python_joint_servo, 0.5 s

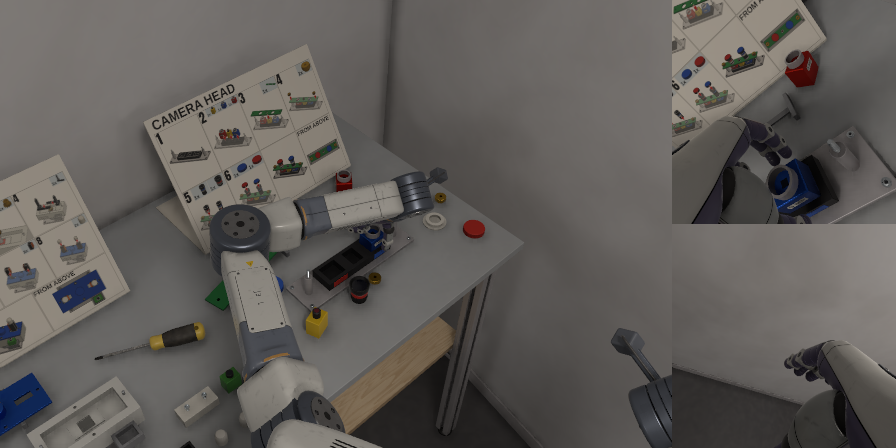R joints 117 13 -83 93 -100 96 -101, 519 42 274, 0 0 -100, 100 0 0, 96, tips 15 -12 123, 21 106 124, 4 106 125, -13 107 122, -28 104 102. L joints 42 96 -47 90 60 -98 110, 352 713 51, 1 0 -100, 43 -90 0, 59, tips 15 -9 125, 24 -83 126, 6 -84 125, -10 -41 61, -21 -39 56. Torso joints 606. Base. Camera -17 -206 1097, 21 67 -72, 95 -30 0
right.servo_j([2.039, 0.228, -1.443, 1.631, -1.739, 1.667, -1.757])
right.gripper.move(0.096)
right.move_thumb(0.015, -0.012, 0.123)
right.move_index(0.021, 0.106, 0.124)
right.move_middle(0.004, 0.106, 0.125)
right.move_ring(-0.013, 0.107, 0.122)
right.move_little(-0.028, 0.104, 0.102)
left.servo_j([0.730, 1.679, -0.818, 1.563, 1.048, -1.705, 1.915])
left.gripper.move(0.059)
left.move_thumb(0.015, -0.009, 0.125)
left.move_index(0.024, -0.083, 0.126)
left.move_middle(0.006, -0.084, 0.125)
left.move_ring(-0.010, -0.041, 0.061)
left.move_little(-0.021, -0.039, 0.056)
torso.move(0.606)
base.move(0.000, 0.000, 0.000)

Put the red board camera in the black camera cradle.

right.servo_j([2.039, 0.229, -1.443, 1.633, -1.739, 1.667, -1.756])
left.servo_j([0.747, 1.700, -0.787, 1.576, 1.050, -1.720, 1.851])
left.gripper.move(0.058)
left.move_thumb(0.015, -0.010, 0.125)
left.move_ring(-0.010, -0.041, 0.065)
left.move_little(-0.021, -0.039, 0.060)
